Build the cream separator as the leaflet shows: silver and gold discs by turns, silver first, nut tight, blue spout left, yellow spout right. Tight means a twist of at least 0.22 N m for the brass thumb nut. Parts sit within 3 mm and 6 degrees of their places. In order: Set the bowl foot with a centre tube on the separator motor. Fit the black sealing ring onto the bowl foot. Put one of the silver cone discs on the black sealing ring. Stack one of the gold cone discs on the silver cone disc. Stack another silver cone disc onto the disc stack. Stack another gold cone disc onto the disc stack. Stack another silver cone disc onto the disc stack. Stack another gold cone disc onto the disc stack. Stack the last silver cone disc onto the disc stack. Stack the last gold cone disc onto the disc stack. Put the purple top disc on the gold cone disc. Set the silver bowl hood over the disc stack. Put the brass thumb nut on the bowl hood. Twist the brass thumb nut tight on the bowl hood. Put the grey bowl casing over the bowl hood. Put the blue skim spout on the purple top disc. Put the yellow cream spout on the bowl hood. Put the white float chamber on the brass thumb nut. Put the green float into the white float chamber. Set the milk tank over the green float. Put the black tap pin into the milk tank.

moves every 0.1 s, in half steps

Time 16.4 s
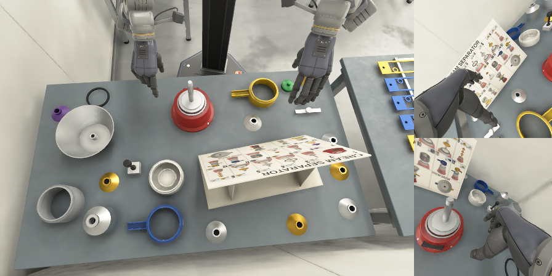C570 R464652356511599497488499401052t515501624i515593625m506544574r490541566l479539560e433659426 L566631340500600500517500598096t515512623i521394624m504394625r487393622l472396602e620627404

R443504580502512493500t500511491i500488488
R433510578500512492500t501512484i501487483
R428514572500512492500t501509486i502490488
R421518565503512492500t501511491i502490494
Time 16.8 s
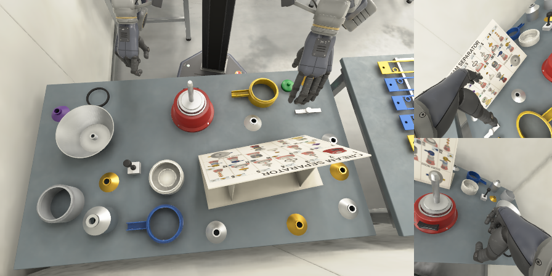C570 R450655372517599496478500402030t516515608i516576608m506544574r490541566l479539560e432667440 L566630340500600500517500598096t515512623i521394624m504394625r487393622l472396602e620627404

R415522555503514492500t501511497i501490499
R410524540500512492500t501510499i501489500e504518555
R406526527499512493500t501509500i501495500
R403530512500512492500t500501500i500499499
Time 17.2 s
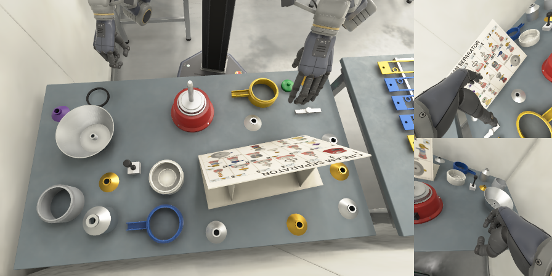C570 R430661379523597495469502405012t517528607i518566608m506543574r490541566l479539560e434672452 L566630340500600500517500598096t515512623i521394624m504394625r487393622l472396602e620627404

R404534497500514492500t499498499i500497498m500500499r500500499l500500499
R407536483499514493500t500500499i500498500m501500500r500499500l500501500
R412538471499512493500t500503500
R417538459497512494500t501504500m500500501
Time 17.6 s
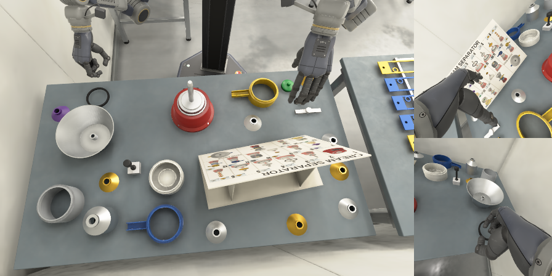C570 R410669374529595493461505408011t517528606i518564608m507543574r490540566l479540560e431671453 L566630340500600500517500598096t515512623i521394624m504394625r487393622l472396602e620627404

R422540452497514494500t500503499i500496499m499500500r500500499l500500499
R429546448497514494500t500501500i500499500r500501500l500499500
R437550444497514494500t500502499i500497499m500500499r500501499l500500499
R447556443496514493500t500500501i500502501m500500501r500500501l500500501
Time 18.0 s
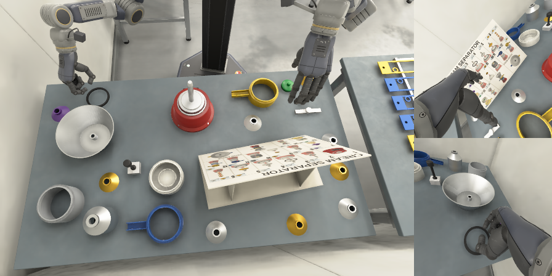C570 R395680361534593488452506413007t517531606i518562607m506543574r490540566l479539559e427667449 L566630340500600500517500598096t515512623i521394624m504394625r487393622l472396602e620627404

R456560448496514493500m500500501e484486482
R474552465497510497500
R488538484497508500500
R497524494
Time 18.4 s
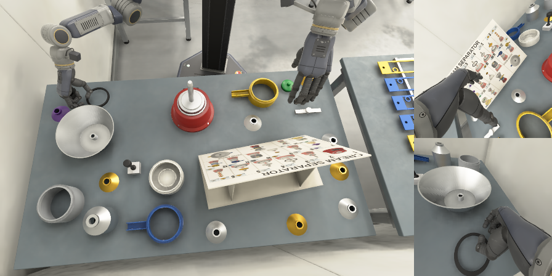C570 R389690355536592485446507416008t517530607i518564608m506543575r490540567l478539560e425666447 L565630340500600500517500598096t515512623i521394624m504394625r487393622l472396602e620627404

R500512497499502499500l500500499
hold
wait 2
R501500501
hold
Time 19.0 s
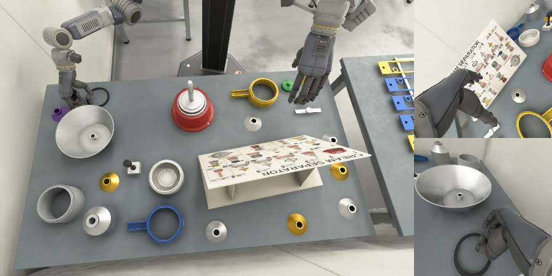C570 R389691354536592484446507416009t517530607i518564608m506543575r490540567l478539559e425666446 L566630340500600500517500598096t515512623i521394624m504394625r487393622l472396602e620627404

R501506501
R500518500
R500526500
R501526501
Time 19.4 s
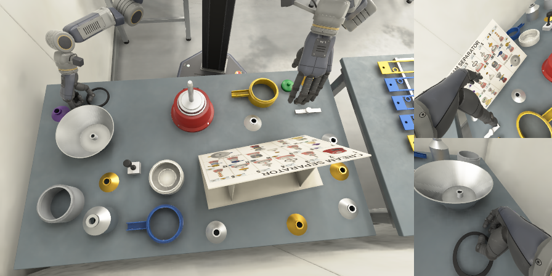C570 R389695354536592484446507416009t517530607i518564608m506543575r490540567l478539559e426666447 L566630340500600500517500598096t515512623i521394624m504394625r487393622l472396602e620627404

R501520501
R501508501
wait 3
Ri499500500
Rt500505500i500495500
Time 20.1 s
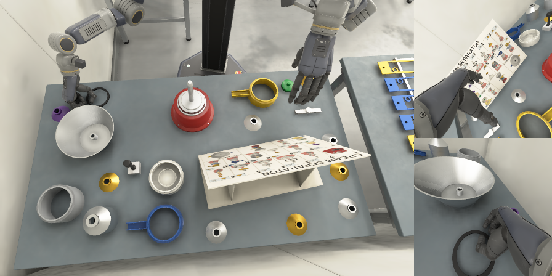C570 R390697354536592484446507416009t517530607i518564608m506543575r490540567l478539559e427667447 L566630340500600500517500598096t515512623i521394624m504394625r487393622l472396602e620627404

hold
Ri500495500
Ri500495500
Rt500500499i500495500
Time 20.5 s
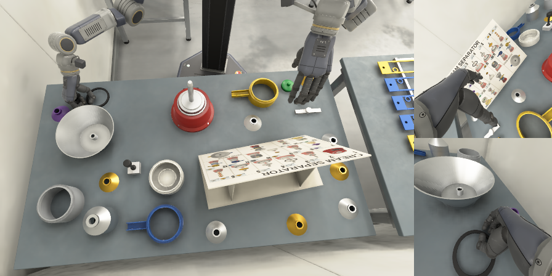C570 R390697354536592484446507416001t517535607i518558608m506543574r490540567l478539559e427667447 L566630340500600500517500598096t515512623i521394624m504394625r487393622l472396602e620627404

Rt500496500i500495500
Rt500496500i501495500
Rt501500500i500499500
Rt500504498i500498498m500500499r500500498
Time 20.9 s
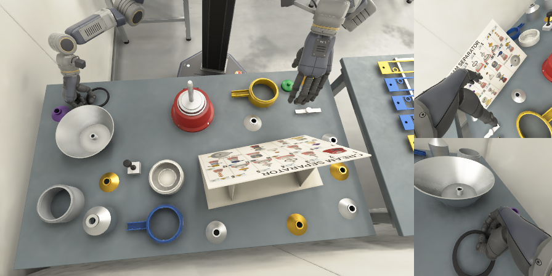C570 R390697354536592484446507416001t518533606i519554608m506543574r490540566l478539559e427667447 L566630340500600500517500598096t515512623i521394624m504394625r487393622l472396602e620627404

Rt501507497i501496497m500500497r500500497l501500497
R501500501t500507497i501495497r500500497
Rm500500497r500500497
R501502501m500500497r500500497l501500498
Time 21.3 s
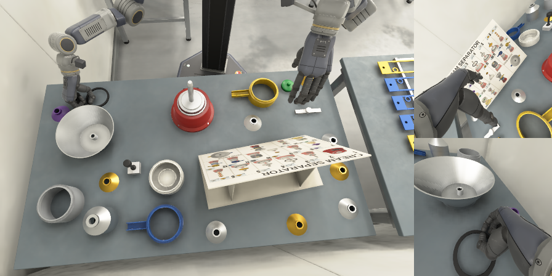C570 R390697354536592484446507416000t518535605i519553607m506543571r490540563l479539556e427667447 L566630340500600500517500598096t515512623i521394624m504394625r487393622l472396602e620627404

Rm500500497r500500497l501500498
R500504503m500500497r500500497l500500498
Rm500500497r500500497l500500498
hold
Rm500500497r499501498l500501498
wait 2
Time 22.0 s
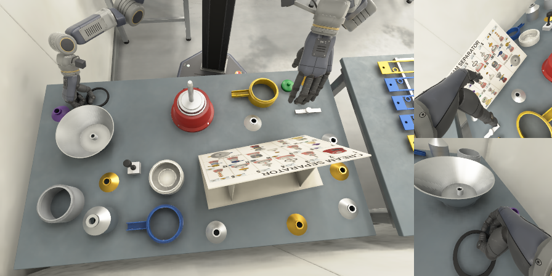C570 R390697354536592484446507416000t518535605i519553607m506543565r490540558l479540552e427667447 L566630340500600500517500598096t515512623i521394624m504394625r487393622l472396602e620627404

Ri501495498m500501498r500501499l500501499 Lm500501500
Li498500500m500515500r500508501l500501501
Li496500500m500547485r500538496l502520507
Rm500501499r500501499l500501499 Li495500500m501555465r502563471l505552498
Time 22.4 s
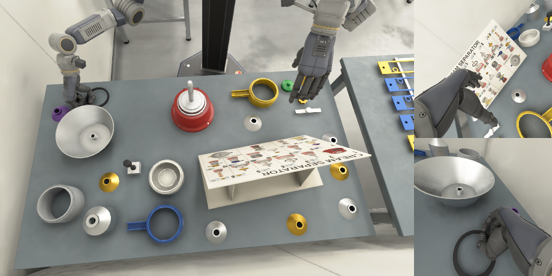C570 R390697354536592484446507416000t518535606i519553607m506544563r490541557l478541551e427667447 L566630340500600500517500598086t515512623i518395624m504429618r487420621l473409608e620627404

Lm502541453r502553450l507562471
Li498500500m502517465r502525452l505540452
Ri501495497r500502499 Lr501504474l502513464
Ll500500483
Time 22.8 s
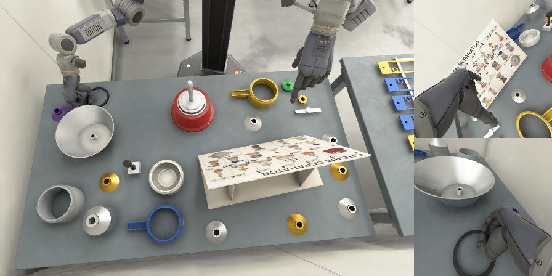C570 R390697354536592484446507416000t518535606i519553607m506545562r490543556l478542551e427667447 L566630340500600500517500598072t515512623i515395624m506457575r490460568l478462564e620627404

Lr500500498
R501490501 L509506498500494503500t500492501i500508501r500500498l500499497
R501468501 L525518491500486506500t500488501i500511501
R501438499503500500500 L543530485501478507500t500487501i500512501
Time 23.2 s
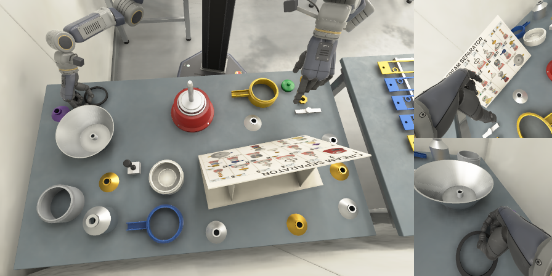C570 R390693354536592484446507416000t517535606i520553607m506545562r490543555l478542551e427667447 L569633339497600500510500599057t515503624i515404625m506457575r490460566l478461560e620629405

R503416500504498499500t501506497 L556538482501470510500t500489497i500513491
R510402499503496497500 L559542479501466513500t500489491i500514486l501500500
R514398498503496497500 L559544479498466513500t500488485i500509487e504536534
R520396495504498496500 L559544479497468511500t501487495i500505502m500500498r500500499l501500499e502532533
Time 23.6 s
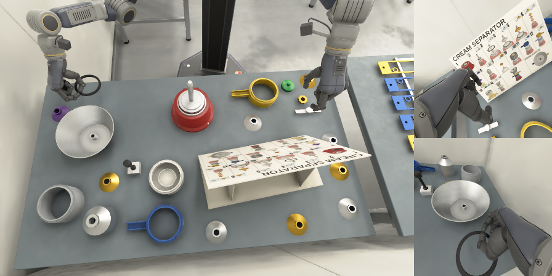C570 R392672353538592488448510415000t517535606i520553607m506545562r490543555l478542551e421661442 L582643334488599498485500599034t516487613i515420612m506457575r490460566l479461560e621636412

R530396495504498496500 L559544479498466513500t499500497i500501497m500500499r500499500l501500500e498532528
R539400492504496496500 L558544481497466511500t500499497i500502498r500499500l500500499e494532527
R546404491506496497500 L558544481495466510500t500491493i501510494m500500498r500500498l500500498e493532525
R556410490 L558544481494466511500t500501497i500499498m500500501r500500501l500500501
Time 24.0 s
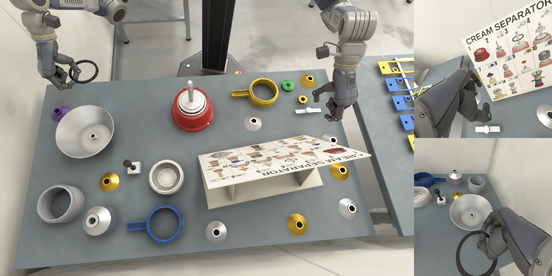C570 R401650352540591492450514415000t517535606i520553607m506545562r490543555l478542551e415652434 L594653329480598492460500592024t515480610i516427610m506457573r490460565l479461558e620644419

R564418488503498497500 L558546481494468511500t500499501i500501499m500499500r500501500l500500501
R573424486504496496500 L556546482494468511500t500505498i499495498m500500501r500500501
R580432485504496496500e501458456 L553546482492466509500t500503498i500497499
R586442485504496496500 L553548482492466509500m500500501
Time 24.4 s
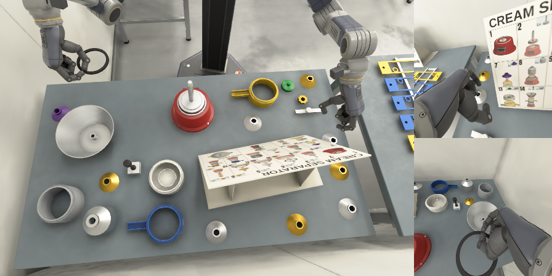C570 R418634348542591495452518414000t517535606i520553607m506545562r490543555l478542551e415644424 L607663324476595481438500579031t515485608i516422609m506457574r490460566l479461560e617651423

R590450484506496497500 L553550482491466508500
R594456483506498497500 L552550483491466508500e484522512
R599464481504498496500 L549552486491466508500e484520509
R602472482503496497500e516468467 L546556486490466507500e480524507
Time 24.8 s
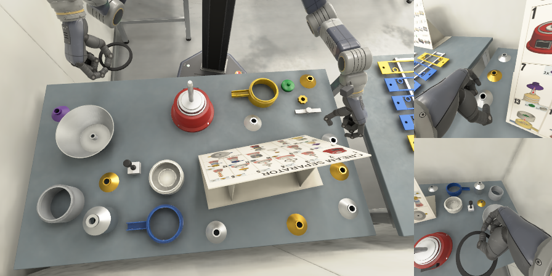C570 R440626345544590500454522414000t517535606i520553607m506545562r490543555l478542551e421637414 L618675319476592469420499560033t515486608i516421609m506456574r490460566l479461560e613656426

R602478482503496497500e498458477 L539558487488468505500e476524506
R599486481504498496500e497454479 L527552492488472505500
R600494483504498496500e503454476 L516542497493478504500
R602504482504496496500e523470472 L506528500496484501500
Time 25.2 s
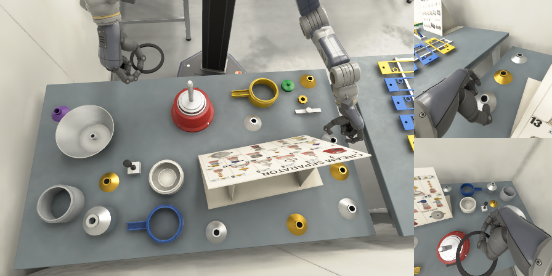C570 R463624341545589504456526414000t517535606i520553607m506545562r490543555l478542551e421628409 L624686317480589459410500544033t515486608i516421609m506456574r490460566l479461560e608660427

R600514480e543488467 L501512501
R596528484503498497500t502507497i500495498
R584546486504498496500
R563566489503498497500
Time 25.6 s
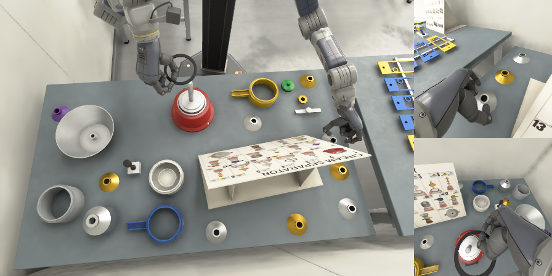C570 R483632337547588508458530414000t518536606i519553608m506545562r490543555l478542551e431628403 L624687317480589458409500542033t515486608i516421609m506456574r490460566l479461560e607661427

R533582495501498499500
R511588501501498499500
R500588503e494548529
R497586503
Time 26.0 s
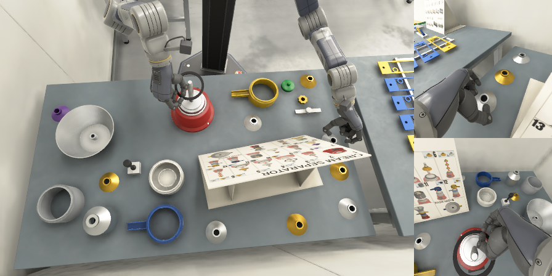C570 R486651336547588510459531414000t518536606i519553608m506545562r490543555l478542551e433639407 L624687317481589458409500542033t515486608i516421609m506456574r490460566l479461560e607661427

R497584503
R500574503e513548529
R499556501e512536522
R499538501e505520514
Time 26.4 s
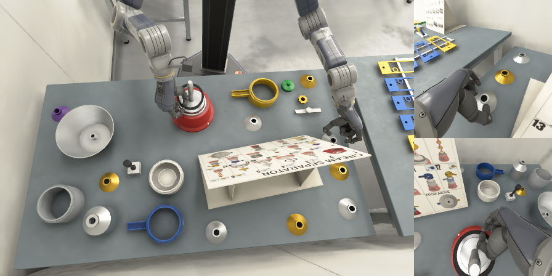C570 R486666336547588510460531414000t518536606i519553608m506545562r490543555l478542551e434648413 L624687317481589458409500542033t515486608i516421609m506456574r490460566l479461560e607661427

R497520503
R498508504
hold
hold
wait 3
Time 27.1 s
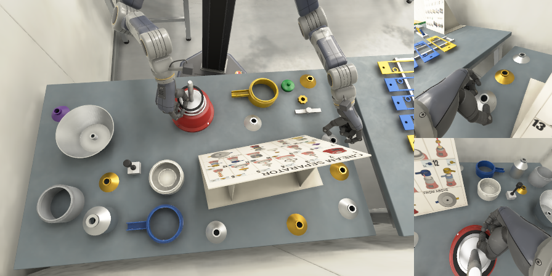C570 R486668336547588509459531414000t518536606i519553608m506545562r490543555l478542551e434650415 L624687317481589458409500542033t515486608i516421609m506456574r490460566l479461560e607661427

L498494504
hold
hold
hold
R501506507
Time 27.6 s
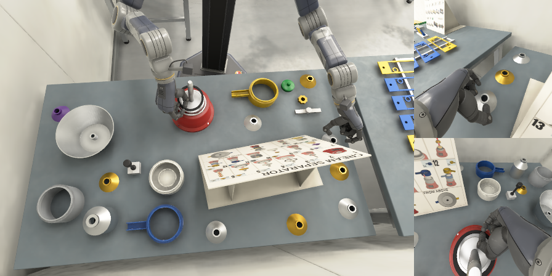C570 R486668336547588509459531414000t518536606i519553608m506545562r490543555l478542551e434650415 L624687317481589458409500542033t515486608i516421609m506456574r490460566l479461560e607661427

R502514511
R501518510
R500518506
R498510504
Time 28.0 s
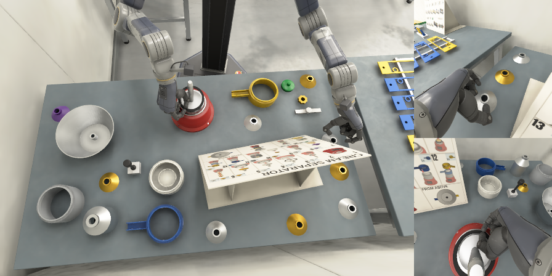C570 R487672338547588509459531414000t518536606i519553608m506545562r490543555l478542551e434652417 L624687317481589458409500542033t515486608i516421609m506456574r490460566l479461560e607661427

hold
hold
hold
Rt501503498i501497498
R499498501t499500500i500499500
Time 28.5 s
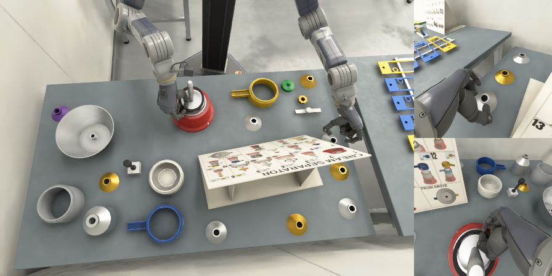C570 R486672338547588510459531414000t518536606i519553608m506545562r490543555l478542551e434652417 L624687317481589458409500542033t515486608i516421609m506456574r490460566l479461560e607661427

R499496501t500498500i500502500
R496492501t500497500i499503500
R486476499t500496500i499506500m500500501
R475456499t499489501i498514500m500499505r500499502l500499501
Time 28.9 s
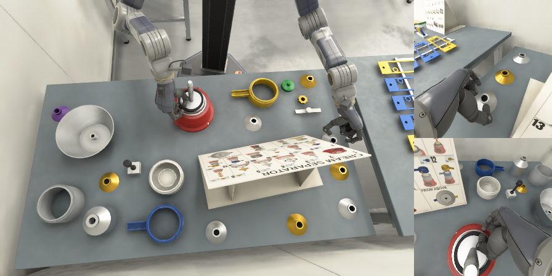C570 R485669337547588509459531414005t518532606i518558608m506545563r490543555l478542551e434651416 L624687317481589458409500542033t515486608i516421609m506456574r490460566l479461560e607661427

R459442502496492498500t498484502i497521500m500499506r500498506l501498505
R446436508492482497500t498486503i497519501m500500506r500498504l500498504
R429446520489476497500t499491501m500500506r500498507l501498506e454490520
R418462531489474497500m500499505e451500535
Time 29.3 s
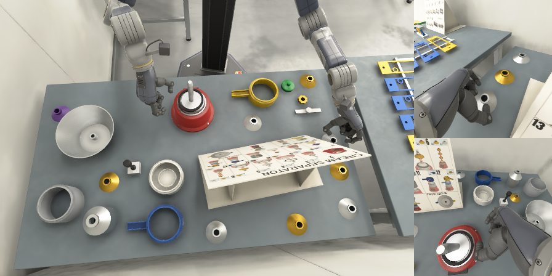C570 R472657340547588510472526407031t516516609i516579609m506544571r490540563l479539557e427648418 L624687317480589458409500543033t515486608i516421609m506456574r490460566l479461560e607661427

R412476536489472494500i500501500m500499504r500499505l501499504e458510546
R410484540491472492500e463514549
R413492543489472494500l500500501e468512548
R417496542489472494500e472510544 L499498501
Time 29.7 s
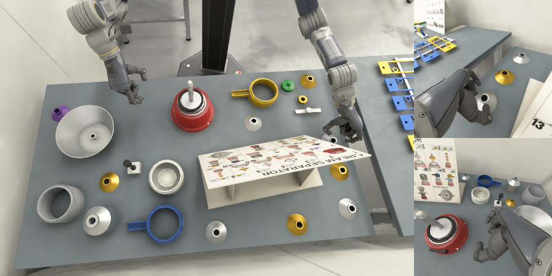C570 R452654348549586513494518402031t516515608i516579609m506543574r490540566l479539559e418651428 L624686317481589458409500543033t515486608i516421609m506456574r490460566l479461560e607661427

R431498534492478494500
R452498524496484496500
R477498513
R494500505500498500500
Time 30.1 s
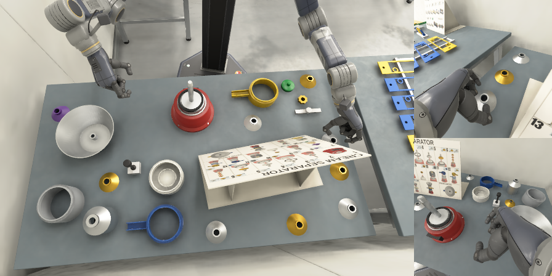C570 R444654352550585515504516401031t516515608i516579609m506543574r490540566l479539559e415652433 L624686317481589458409500542033t515486608i516421609m506456574r490460566l479461560e607661427

hold
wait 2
Rt500498503i499503505
Rt502491511i498511513
Rt500482515i499520515
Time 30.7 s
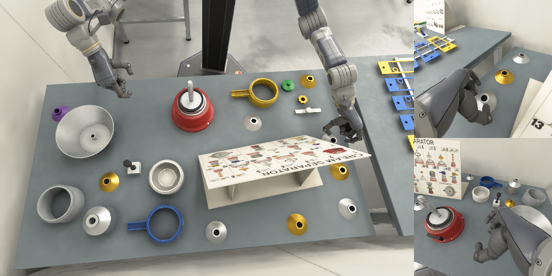C570 R444654352550585515504516401037t516512613i514584616m506543574r490540566l479539559e415652434 L624686317481589458409500542033t515486608i516421609m506456574r490460566l479461560e607661427

Rt499478511i501518509
Rt499483503i502513501
Rt499492500
Rt499496499
